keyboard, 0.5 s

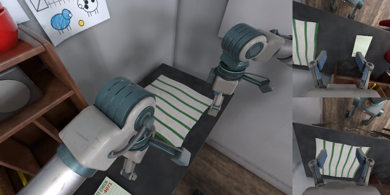R 206 399 303, 0 100 -1, -47 0 -88, 82. L -42 378 124, 0 100 0, -47 -1 -88, 82. Camera 1358, -6 76 65, 100 8 0

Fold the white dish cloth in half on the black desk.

R> d7 f14 w28 q18 x8 L> d26 f14 w24 q19 x8
